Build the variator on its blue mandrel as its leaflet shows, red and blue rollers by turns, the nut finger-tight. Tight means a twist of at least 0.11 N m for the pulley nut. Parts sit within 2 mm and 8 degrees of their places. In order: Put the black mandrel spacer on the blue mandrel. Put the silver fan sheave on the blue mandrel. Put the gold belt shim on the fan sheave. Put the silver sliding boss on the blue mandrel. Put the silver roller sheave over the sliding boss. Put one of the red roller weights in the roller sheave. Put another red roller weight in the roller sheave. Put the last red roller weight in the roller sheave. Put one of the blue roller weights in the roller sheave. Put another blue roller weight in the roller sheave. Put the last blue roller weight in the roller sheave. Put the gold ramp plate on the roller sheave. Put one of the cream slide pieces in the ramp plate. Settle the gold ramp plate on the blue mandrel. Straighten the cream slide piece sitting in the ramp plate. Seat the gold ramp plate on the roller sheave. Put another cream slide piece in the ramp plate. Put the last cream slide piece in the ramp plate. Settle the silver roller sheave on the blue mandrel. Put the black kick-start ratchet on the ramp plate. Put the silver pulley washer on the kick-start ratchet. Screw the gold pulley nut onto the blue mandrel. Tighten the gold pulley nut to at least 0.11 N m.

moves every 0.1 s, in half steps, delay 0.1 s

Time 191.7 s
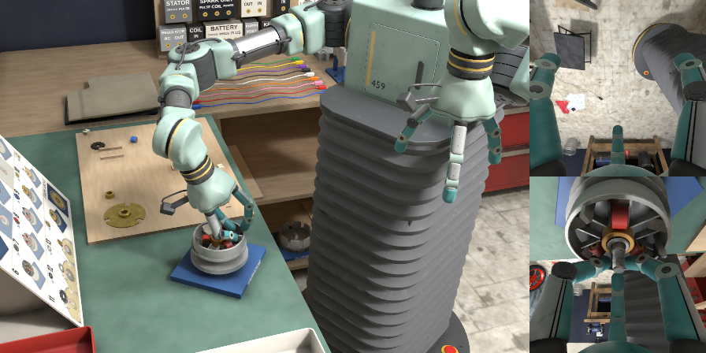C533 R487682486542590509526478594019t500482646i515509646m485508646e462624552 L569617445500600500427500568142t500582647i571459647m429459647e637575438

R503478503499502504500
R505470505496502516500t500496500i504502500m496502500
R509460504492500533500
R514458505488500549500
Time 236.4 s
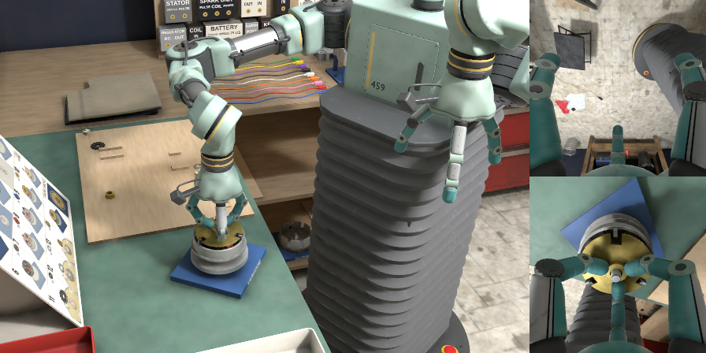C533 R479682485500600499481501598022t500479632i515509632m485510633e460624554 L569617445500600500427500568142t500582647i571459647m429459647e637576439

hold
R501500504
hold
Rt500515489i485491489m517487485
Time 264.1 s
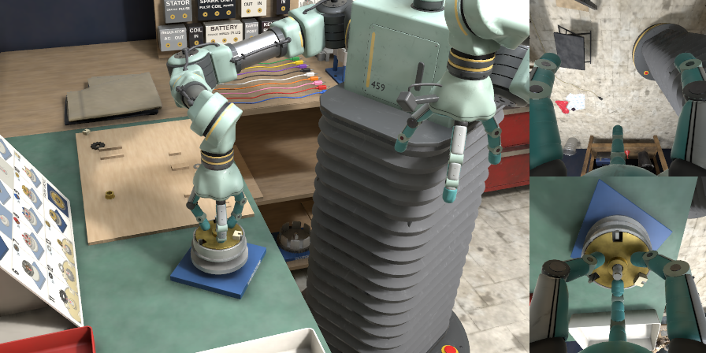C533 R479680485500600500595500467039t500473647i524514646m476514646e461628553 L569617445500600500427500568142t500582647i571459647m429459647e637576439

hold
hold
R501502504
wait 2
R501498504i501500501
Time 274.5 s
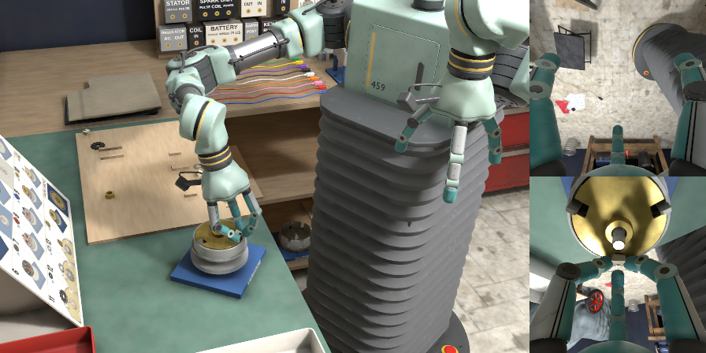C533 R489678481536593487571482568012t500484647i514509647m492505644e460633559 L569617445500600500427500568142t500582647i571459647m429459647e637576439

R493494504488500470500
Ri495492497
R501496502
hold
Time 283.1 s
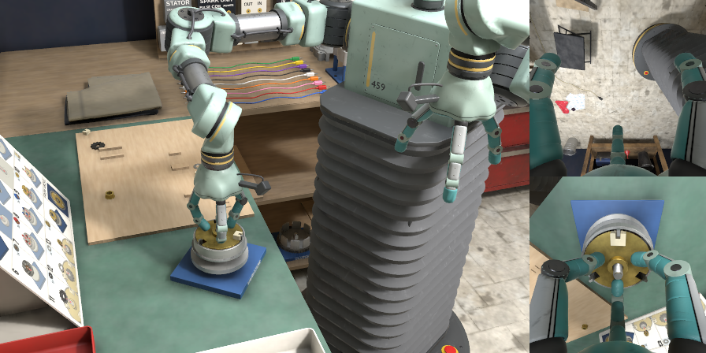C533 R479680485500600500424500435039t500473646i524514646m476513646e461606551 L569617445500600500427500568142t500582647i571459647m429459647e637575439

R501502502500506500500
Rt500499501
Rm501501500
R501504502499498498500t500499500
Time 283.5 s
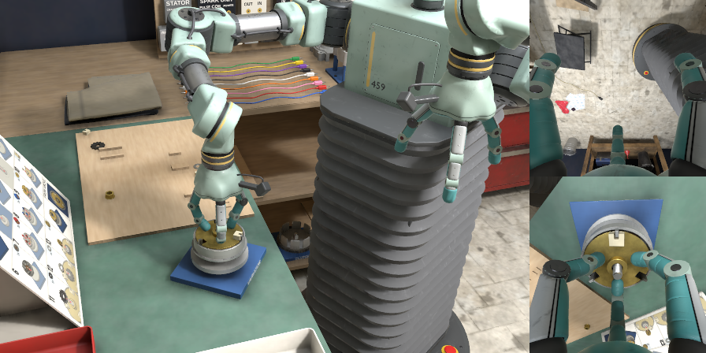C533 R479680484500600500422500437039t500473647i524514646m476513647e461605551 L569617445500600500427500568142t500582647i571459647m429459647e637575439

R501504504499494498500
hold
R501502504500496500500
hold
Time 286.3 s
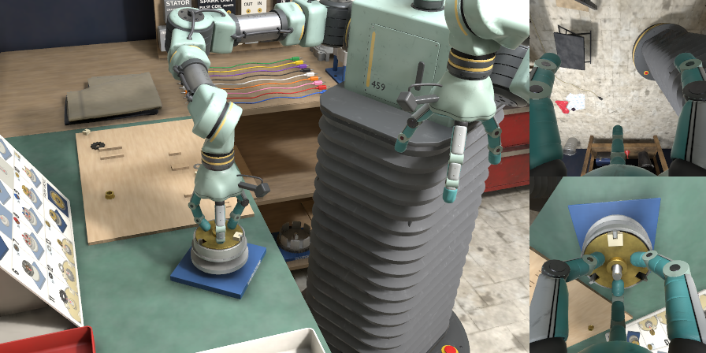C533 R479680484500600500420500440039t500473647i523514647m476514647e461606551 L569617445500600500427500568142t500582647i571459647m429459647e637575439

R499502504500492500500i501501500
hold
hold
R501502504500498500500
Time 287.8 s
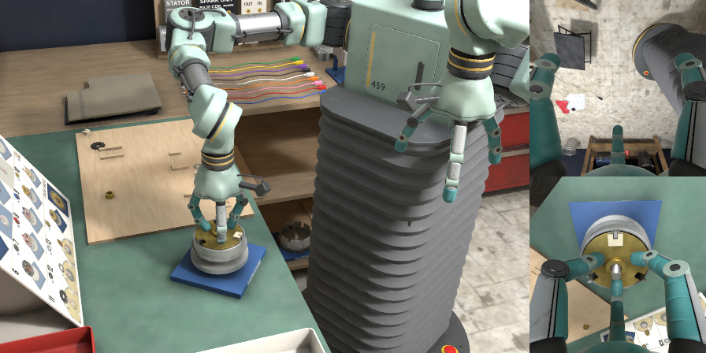C533 R479680484500600500423499437039t500472647i524513647m475512647e461605551 L569617446500600500427500568142t500582647i571459647m429459647e637575439

hold
hold
hold
R501502502499496498500i500501500
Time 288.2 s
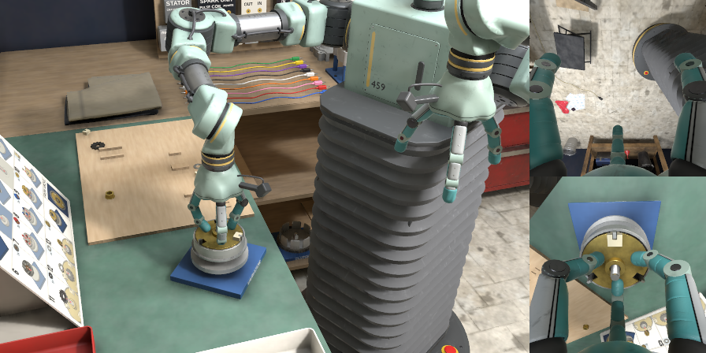C533 R479680484500600500423500436039t500472647i524514647m476514647e462605551 L569617445500600500427500568142t500582647i571459647m429459647e637575439

R501502504500494500500
Rm500502500
hold
R499494504t500500499
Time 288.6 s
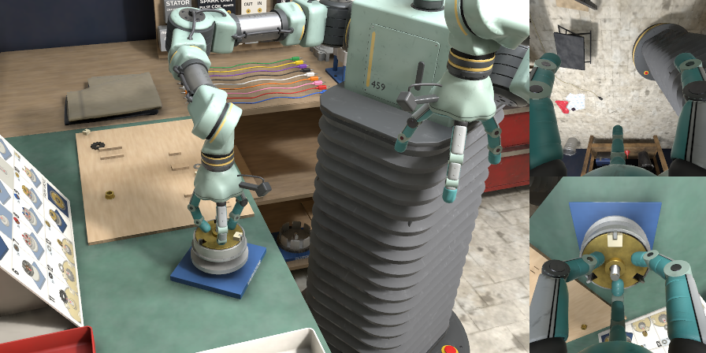C533 R479680484500600500424500435039t500472647i524514647m476514646e462605550 L569617445500600500427500568142t500582647i571459647m429459647e637575439

R499484504t500500499
R499464504m500500501
R501446502m500499500
R501446502t500500501
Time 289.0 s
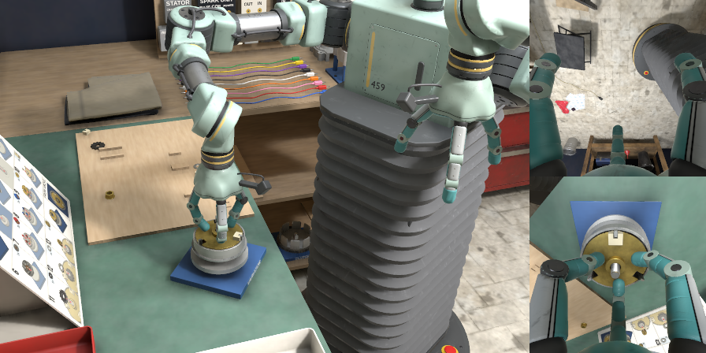C533 R479677484500600500424500434040t500472646i524514647m476515647e462602551 L569617445500600500427500568142t500582647i571459647m429459647e637575439

R501458502
R501476504
hold
hold
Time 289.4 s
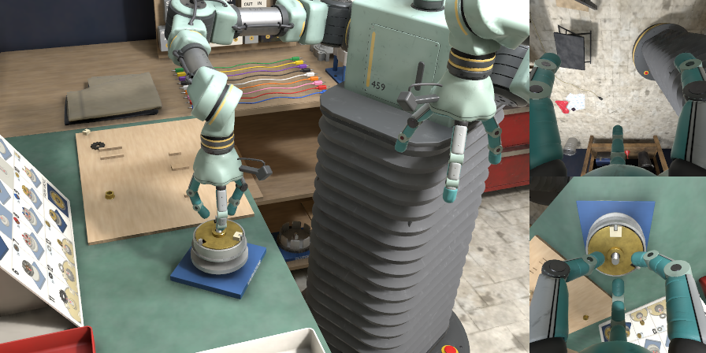C533 R479671484500600500425500434039t500472647i524514647m477514647e462599551 L569617445500600500427500568142t500582647i571459647m429459647e637575439

hold
hold
R498496515500502500500
R494496533502504501500t500505500i497498500m503497500e489508520
R485498568506510507500i496497500m504497500e478502543
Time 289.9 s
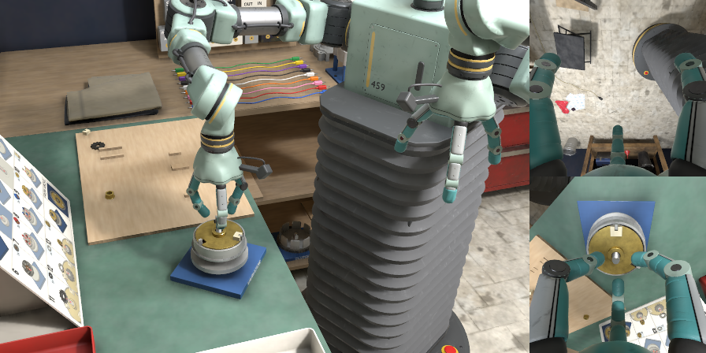C533 R479671485500600500424500435039t500472647i524514647m477514647e461599553 L569617445500600500427500568142t500582647i571459647m429459647e637575439

R478498605509516510500e471492568
R470498636510520514500t500503499i496498499m503498499
R467498656512522515500t500501500i498499500m501500500
R466502666513524517500
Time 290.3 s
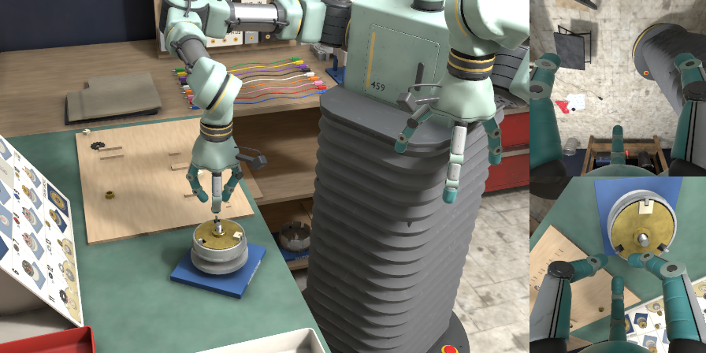C533 R475671502494600505419498442029t500478647i520511646m481511646e456597567 L569617445500600500427500568142t500582647i571459647m429459647e637576439

R464508669515526519500
R464524669513526519500
R464544667513526519500
R466566666513524519500
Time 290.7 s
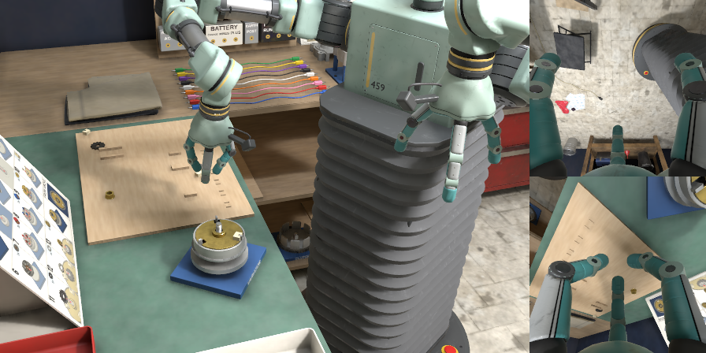C533 R468673530484598514412492454029t500478647i519511647m481512647e452596588 L569617446500600500427500568142t500582647i571459647m429459647e637576439

R467584664511524520500
R470588653511522518500
R475582631509518516500
R484560593506512513500
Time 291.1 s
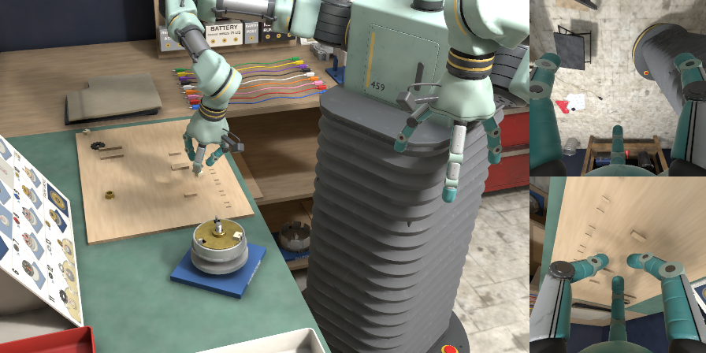C533 R462687557476595523407485466029t500478647i519511647m481512647e451604605 L569617446500600500427500568142t500582647i571459647m429459647e637576439

R490538556505508509500
R497518526
hold
R501500502500500500500
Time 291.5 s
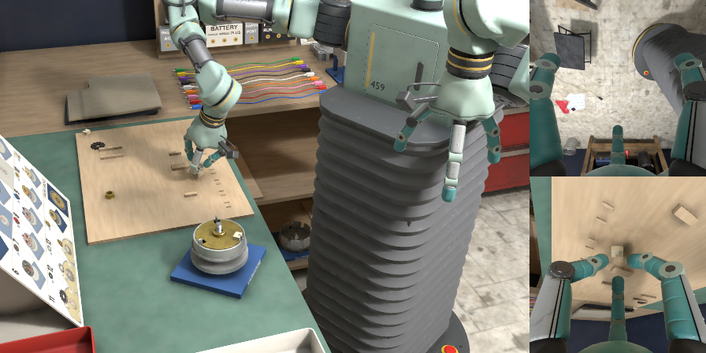C533 R460694567473593526407481470029t500478647i519511647m481512647e451607609 L569617446500600500427500568142t500582647i571459647m429459647e637576439

R502498501
hold
hold
hold
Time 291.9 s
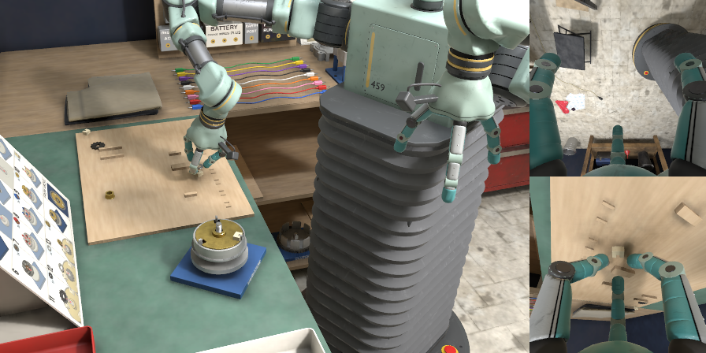C533 R460694567473593526407481470029t500478647i519511647m481512647e451607609 L569617446500600500427500568142t500582647i571459647m429459647e637576439

hold
R502498499
R501498498
hold
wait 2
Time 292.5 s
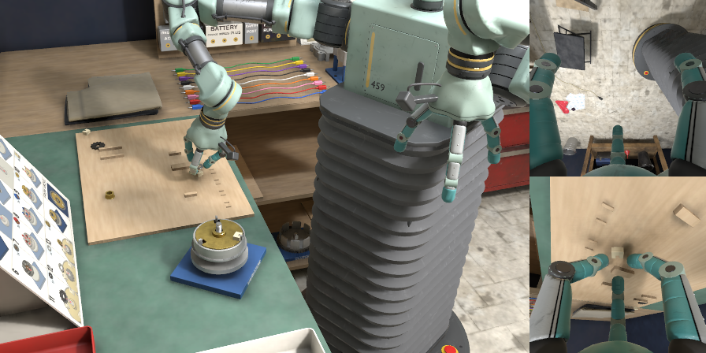C533 R460694567473593526407482470029t500478647i519511647m481512647e451607609 L569617446500600500427500568142t500582647i571459647m429459647e637576439

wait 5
R498506507500502500500
R496516509
R495524512500504500500
R496524509
R498516507
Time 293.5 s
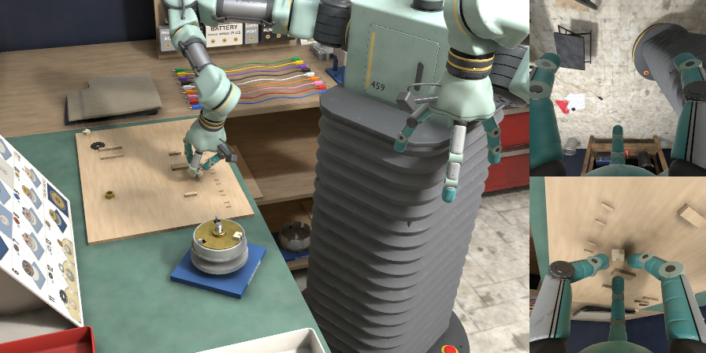C533 R459697568474593526406482471029t500478647i519511647m481512647e451609609 L569617446500600500427500568142t500582647i571459647m429459647e637576439

hold
hold
Rt500504500i497498500m503498500
Rt500505500i496497500m504497500
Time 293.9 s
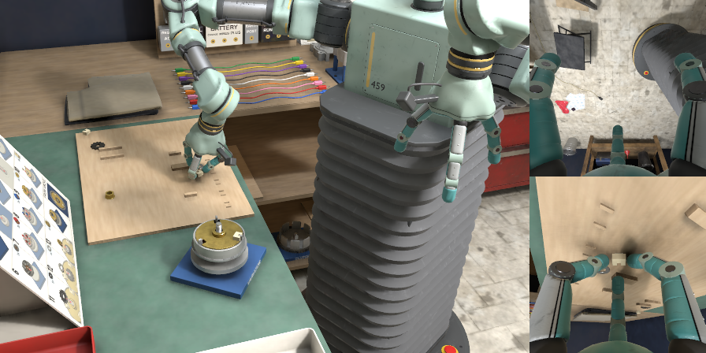C533 R459698568474593527406482471027t500479647i519511647m481511647e451609610 L569617446500600500427500568142t500582647i571459647m429459647e637576439

Rt500505500i496497500m504497500
Rt500504500i496497500m504497500
Rt500501499i498499499m502499499
Rt500504498i494496497m505497497
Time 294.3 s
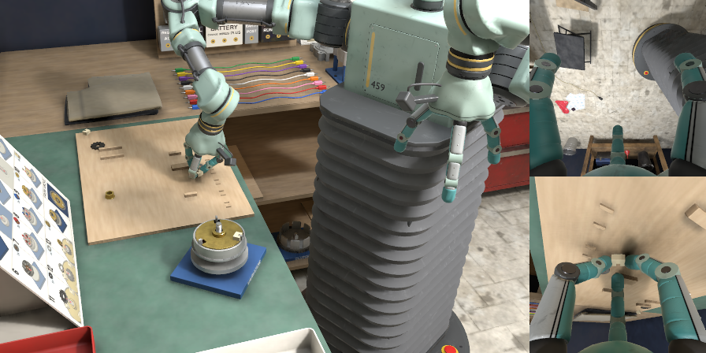C533 R459699568474593526406482471018t500483647i516509647m486508647e451609610 L569617446500600500427500568142t500582647i571459647m429459647e637576439

hold
Ri496497498m502499499
hold
Ri498496499
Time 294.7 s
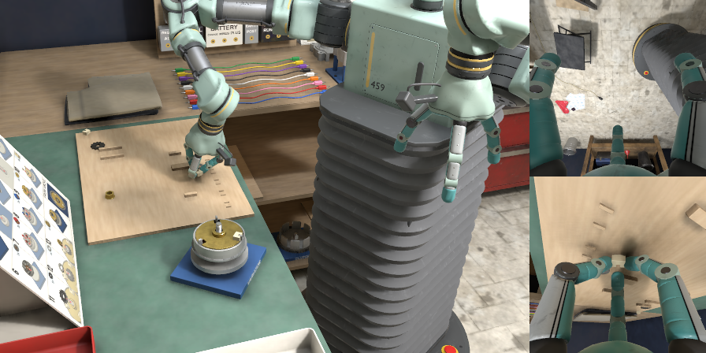C533 R459699568474593526406482471015t500484646i514510646m489507644e451610610 L569617446500600500427500568142t500582647i571459647m429459647e637576439

hold
hold
R502492499
R500486500
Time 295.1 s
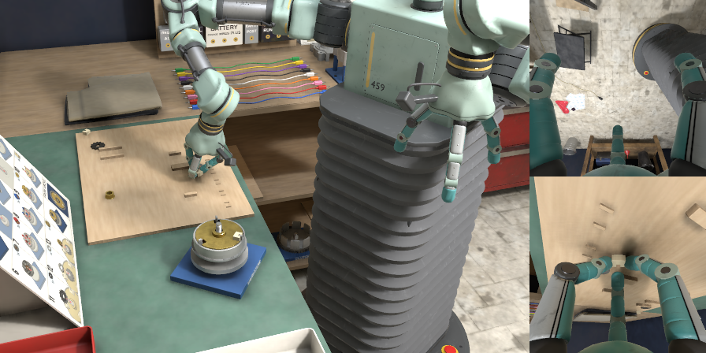C533 R459699568474593527406482471015t500484646i515510647m488507645e451609610 L569617446500600500427500568142t500582647i571459647m429459647e637576439

R500474500
R501466502
R502466501
R502472501
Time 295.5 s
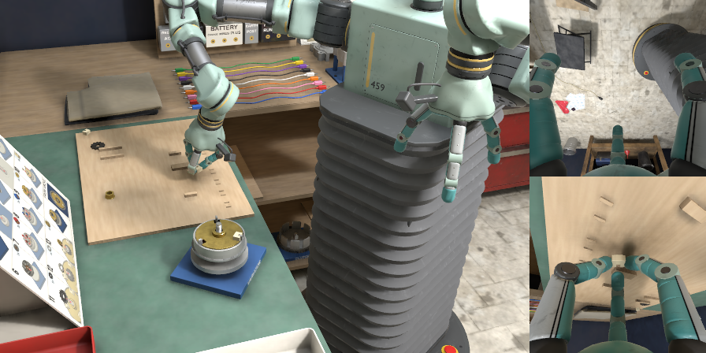C533 R459694568474593526406482471015t500484646i515510647m488507645e451607611 L569617446500600500427500568142t500582647i571459647m429459647e637576439

Rt500503499i497495498
hold
hold
hold
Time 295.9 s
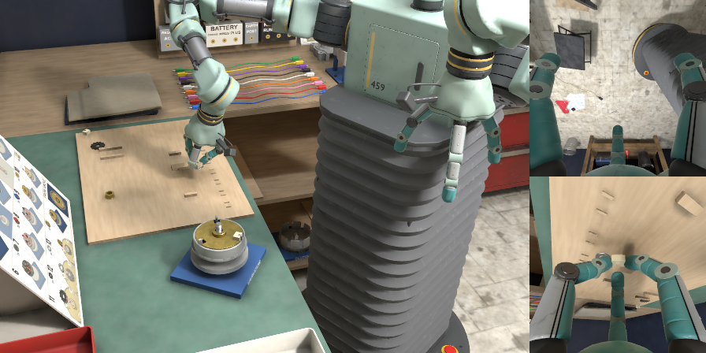C533 R459692568474593526406482471015t500484646i515509647m488507645e452606611 L569617446500600500427500568142t500582647i571459647m429459647e637576439

R503488495501502502500
R504474484501504502500
R511448458500510500500
R518426427500518500500
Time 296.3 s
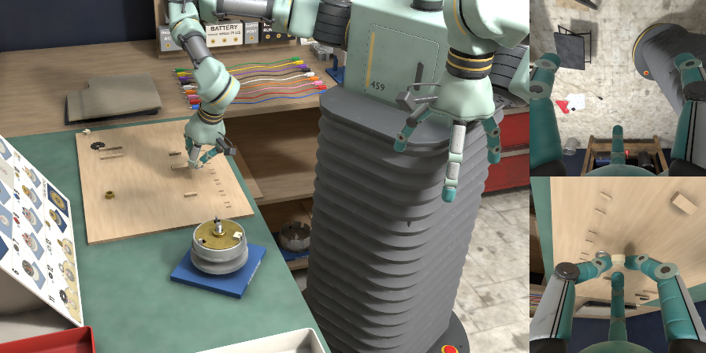C533 R460689566474593527405481473015t500484646i515509647m488507645e451604609 L569617446500600500427500568142t500582647i571459647m429459647e637576439

R527410393502526499500
R533406367502532501500
R539416353504534501500
R542436346504536501500
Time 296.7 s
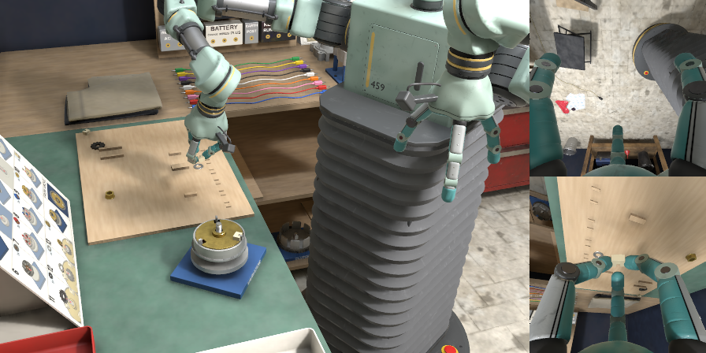C533 R464674546478592532402481489015t500484646i515509647m488507645e452596588 L569617445500600500427500568142t500582647i571459647m429459647e637576439

R542460346504536501500e533496336
R540480347505536503500
R540492348505536503500
R539498351505536503500
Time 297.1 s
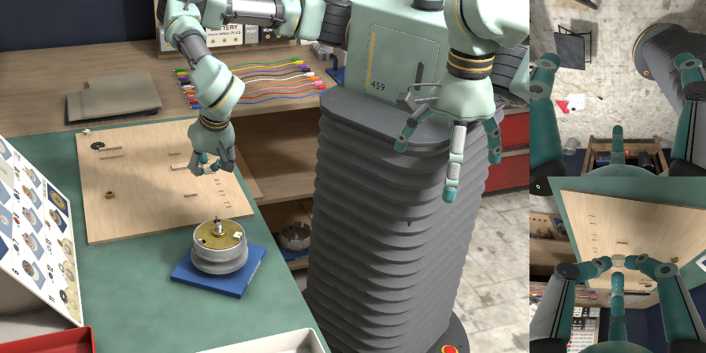C533 R471670519485591540403480509015t500484646i515509647m488507645e458595560 L569617445500600500427500568142t500582647i571459647m429459647e637575439

R538498362505532505500
R533500382503528505500
R523506415501520504500
R513514449501512502500
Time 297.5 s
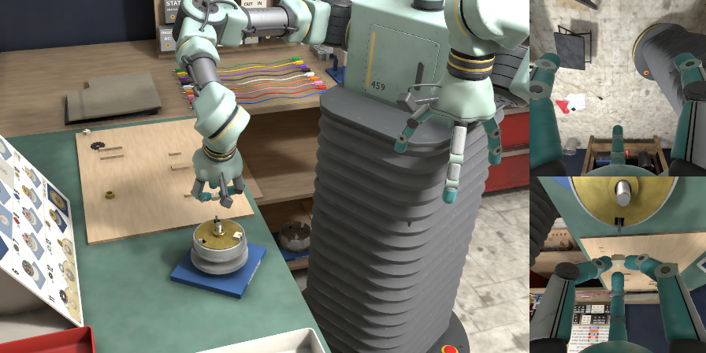C533 R477670498491589545406477526015t500484646i515509647m488507645e470598539 L569617445500600500427500568142t500582647i571459647m429459647e637575439

R505520478
R500522494
R500516500498500501500
hold
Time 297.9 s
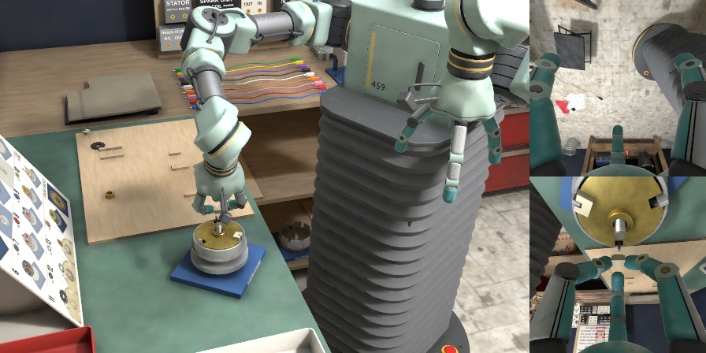C533 R477674495491589545407477528015t500484646i515509647m488507645e473601536 L569617445500600500427500568142t500582647i571459647m429459647e637575439

hold
hold
hold
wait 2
R499498504
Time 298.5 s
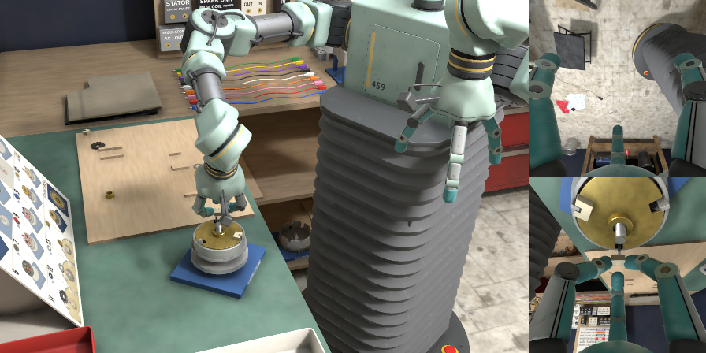C533 R478674495491589545407477528015t500484646i515509647m488507645e472601536 L569617445500600500427500568142t500582647i571459647m429459647e637575439

R500498506
hold
hold
R499496504
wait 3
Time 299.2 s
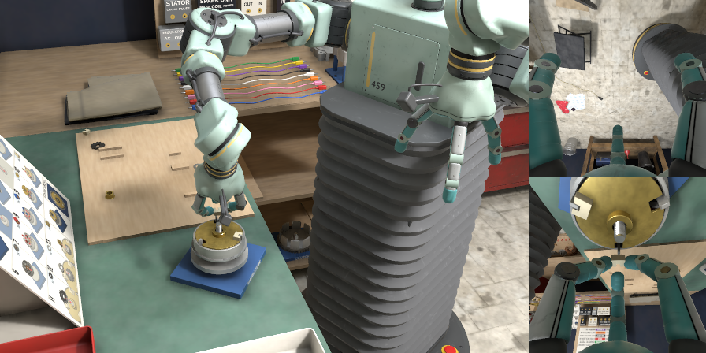C533 R477674495491589545407477528015t500484646i515509647m488507645e472601536 L569617445500600500427500568142t500582647i571459647m429459647e637575439

R501500504500502500500
R499502502
R499506502
R499506502
R501506504
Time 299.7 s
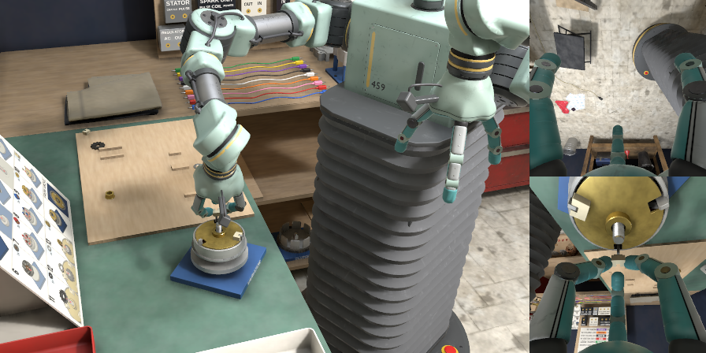C533 R477675495492589545407477528015t500484646i515509647m488507645e472602536 L569617445500600500427500568142t500582647i571459647m429459647e637575439

R501504504
hold
hold
hold
hold
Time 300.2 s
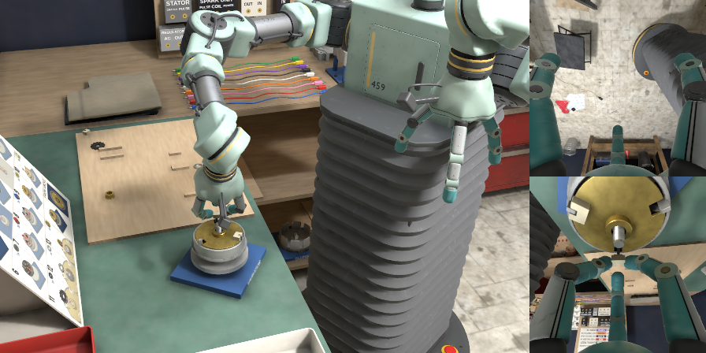C533 R477676495492589545407477528015t500484646i515509647m488507645e472602536 L569617445500600500427500568142t500582647i571459647m429459647e637575439

R499500502
hold
hold
R501498504
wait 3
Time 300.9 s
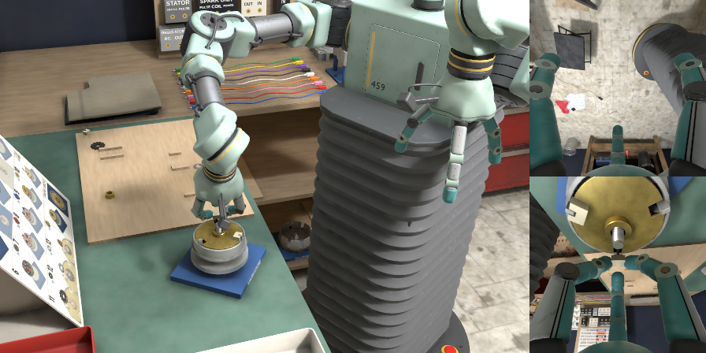C533 R477676495492589545407477528015t500484646i515509647m488507645e472603536 L569617445500600500427500568142t500582647i571459647m429459647e637575439

R501500504
R501504502
R501506502
R501506502
R501504504
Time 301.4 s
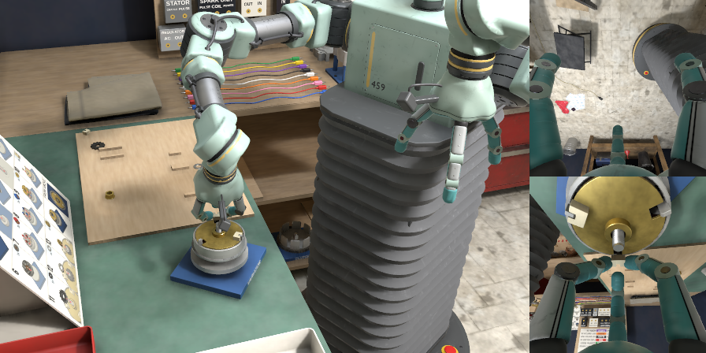C533 R477677495492589545407477529015t500484646i515509647m488507645e472603536 L569617445500600500427500568142t500582647i571459647m429459647e637575439

R501504504
hold
hold
hold
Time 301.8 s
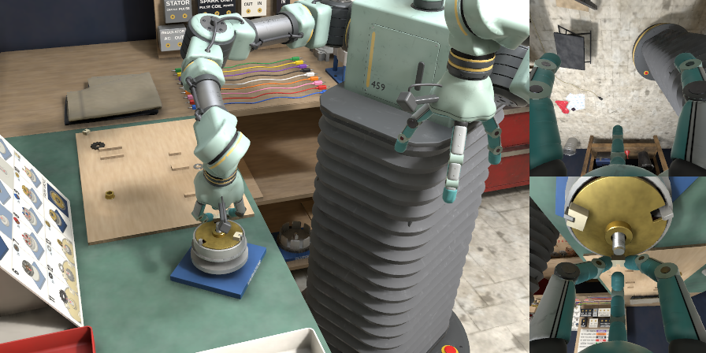C533 R477678495492589545407477528015t500484646i515509647m488507645e472604536 L569617445500600500427500568142t500582647i571459647m429459647e637575439

R499500504505500503500
R499500504511500503500
R501502502516500504500
R501502502516500504500
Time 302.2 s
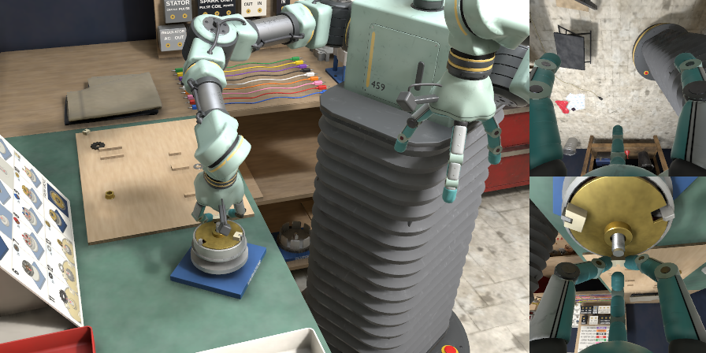C533 R477678495490586549407474527015t500484646i515509647m488507645e475604533 L569617445500600500427500568142t500582647i571459647m429459647e637575439

R501502502511500503500
R501502504
hold
hold
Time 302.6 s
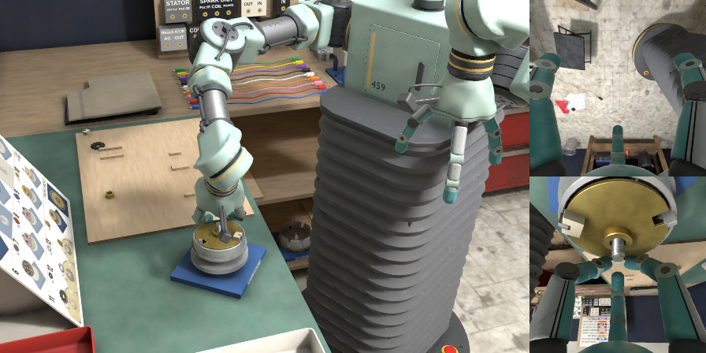C533 R477679495489584554408472526015t500484646i515509647m488507645e477605530 L569617445500600500427500568142t500582647i571459647m429459647e637575439

hold
hold
Rt500502499i497496498
Rt500501500i499499499
